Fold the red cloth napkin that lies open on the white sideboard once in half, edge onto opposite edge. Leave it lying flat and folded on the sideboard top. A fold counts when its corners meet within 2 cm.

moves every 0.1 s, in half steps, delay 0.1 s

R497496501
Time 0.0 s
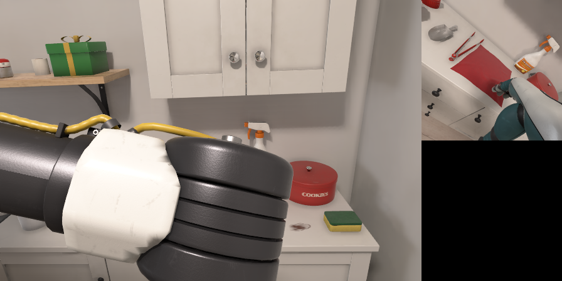C520 R493605391500600500505500600096t515488623i521606624m504606625r487607622l472604602e497527292

Rm500498500
Ri498500500m500481499r500489501l500498501
Ri496500500m500456485r500458494l502476507
Ri495500500m502446462r502437467l506446496
Rm502460457r503451448l507440468
R498498499i498500500m502484470l505463455
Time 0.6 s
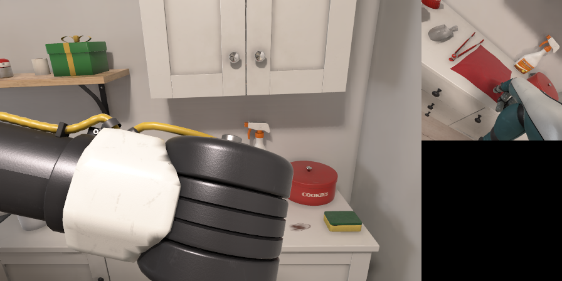C520 R492605391500600500505500600076t515488623i517605624m505552598r489549601l476561605e497527292

Rl501490466
Rm500499494l500500486
Rm500500496r500500495l500501494
R499496502m500500497
R502494504501502498500r500500498
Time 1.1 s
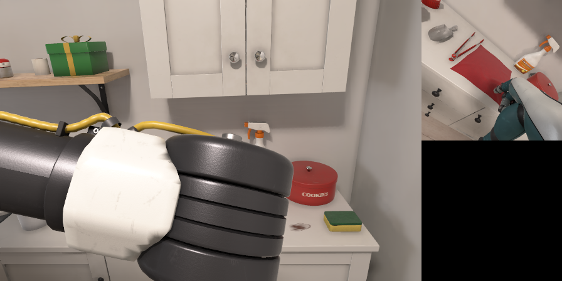C520 R493605391500600500505500600072t515488623i515606624m506544575r490540568l479539561e497527292

R509488508502504497500r500500499
R517482514505508493500
R524474521504512491500
R531470526505514489500
R537464531508518488500
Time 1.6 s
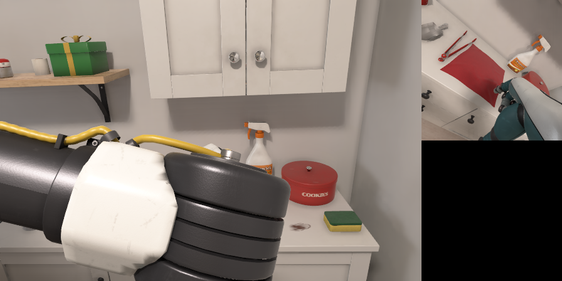C520 R497602394504600502511497599072t515488623i515606624m506544575r490540566l479539560e496530291

R542458534509522487500
R544452535509526487500
R544448535509528487500
R543444537510532490500
R538442536510534492500
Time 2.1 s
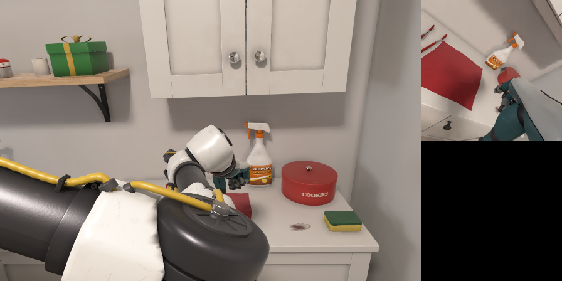C520 R508592402515599507530488595072t515488623i515606624m506544575r490540566l479539560e492541294

R532440534510536492500
R527440531509536494500
R518440530508536498500
R512440528509536501500
R503442527508534503500
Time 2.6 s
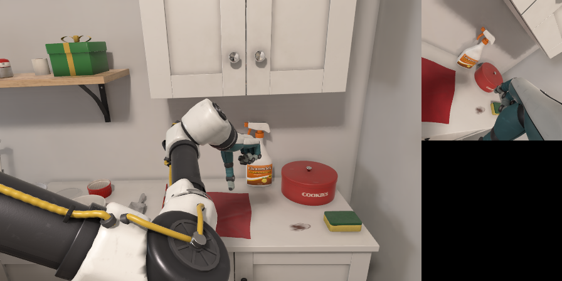C520 R515578410520597510556481581072t515488623i515606624m506544575r490540566l479539560e484555306

R497444525507532505500
R490446522504528505500
R485448519504526505500
R483452515503522507500
R484458513503518507500
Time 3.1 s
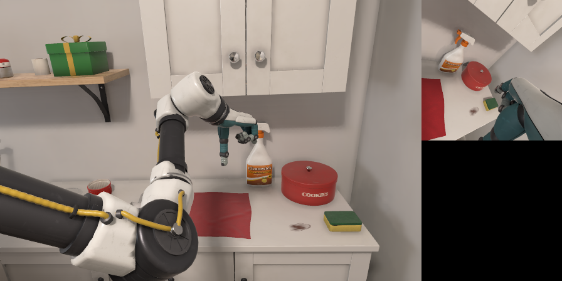C520 R514566416518598510574480564072t515488623i515606624m506544575r490540566l479539560e475561324

R486466510503514507500
R485472507504512505500
R488478504502508504500
R492486502
R496492499500502500500
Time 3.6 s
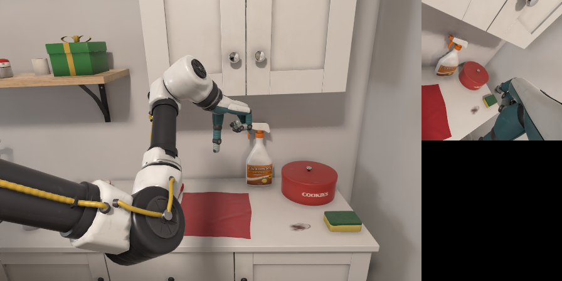C520 R511560418514599510581483555072t515488623i515606624m506544575r490540566l479539560e469561334

hold
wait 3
R497494498
R495492497
hold
hold
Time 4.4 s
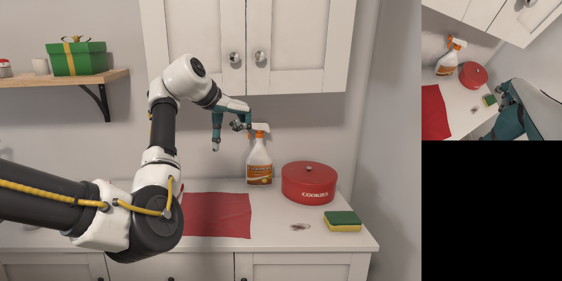C520 R511559418514598510582483555072t515488623i515606624m506544575r490540566l479539560e469561335

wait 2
R496502499
R496512499e503514499
R497524498e504526498
R498534499e506538499
R498540499e506542499
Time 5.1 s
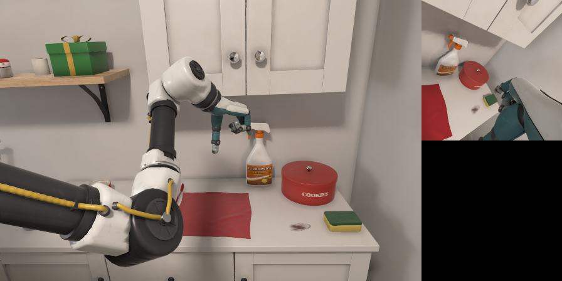C520 R511562418514598510582483555072t515488623i515606624m506544575r490540566l479539560e469563334

R498548499e505548496
R497556498e506552495
R497552498e506552495
R498546499500500500500e508548498
R498542499e510546500
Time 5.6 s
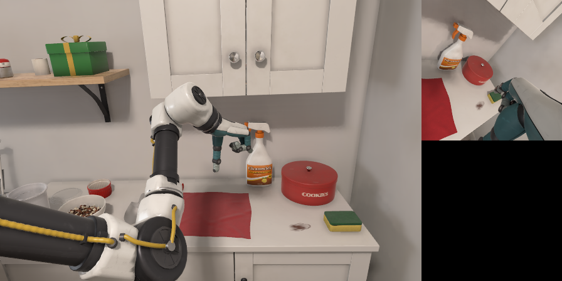C520 R511575418514599510582483555072t515488623i515606624m506544575r490540566l479539560e469575334

R498546499e509548497
R497544498e509546497
R498544499e509544497
R498540499e509544497
R497544498e509546497
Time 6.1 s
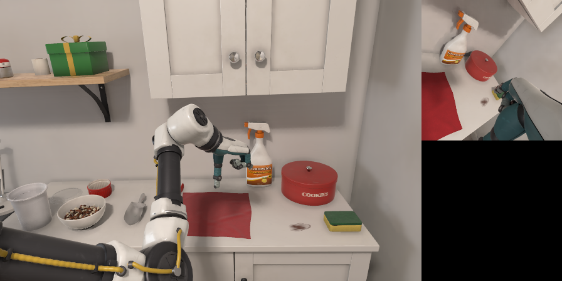C520 R511587418514599509582483555072t515488623i515606624m506544575r490540566l479539560e471587333

R497542498e512546496
R498546499498500499500e512546496
R498542499e514542497
R497542498e513542495
R497542498e516540491
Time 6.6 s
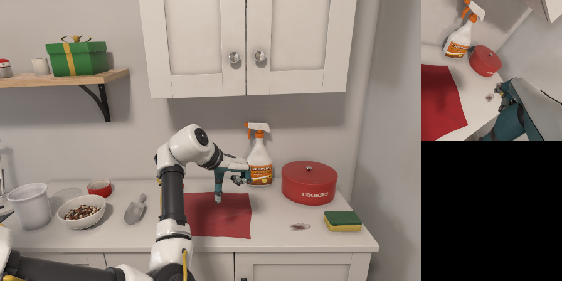C520 R511598418515599509582483555072t515488623i515606624m506544575r490540566l479539560e473599333

R498542499e517538493
R498538499e517538493
R498538499e519538494
R497542498e520538492
R498542499e521538490
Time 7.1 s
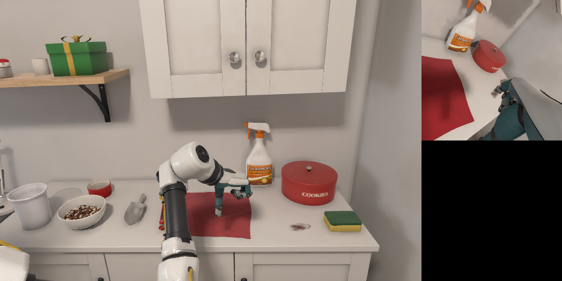C520 R511609418515599509582483555072t515488623i515606624m506544575r490540566l479539560e476609332

R497542498e522536489
R498540499e525532488
R497536498e527528489
R498526499e530522492
R497514498502500501500e525512493
